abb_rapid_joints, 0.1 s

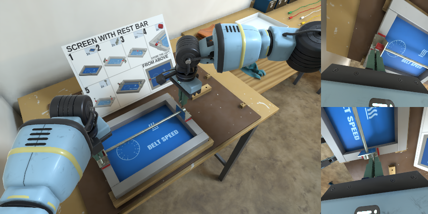R joints 113 -2 -105 53 -77 81 -38, 576 14 985, 0 0 -100, 100 2 0, 4. L joints 115 51 -104 84 -84 82 43, 543 354 987, 0 0 -100, 19 -98 0, 3. Torso joints 473. Base. Camera 210 339 1532, 54 -34 -77, -55 -84 -2
T_ROB_R: MoveAbsJ [112.8,-2.0,-105.4,52.9,-76.5,81.0,-37.8], vmax, fine, tool0;
T_ROB_R: g_MoveTo 3.9;
T_ROB_L: MoveAbsJ [114.8,50.8,-104.0,84.0,-84.5,82.2,43.2], vmax, fine, tool0;
T_ROB_L: g_MoveTo 2.8;
Set_torso [472.8];
Set_base [0.0,0.0,0.0];

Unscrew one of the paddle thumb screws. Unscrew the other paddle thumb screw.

T_ROB_R: MoveAbsJ [112.2,-1.6,-103.8,53.1,-77.8,81.7,-61.1], vmax, fine, tool0;
T_ROB_R: g_MoveTo 0.0;
T_ROB_L: MoveAbsJ [114.6,50.9,-103.9,84.2,-84.6,82.2,66.7], vmax, fine, tool0;
T_ROB_L: g_MoveTo 0.0;
Set_base [0.0,-0.1,0.0];
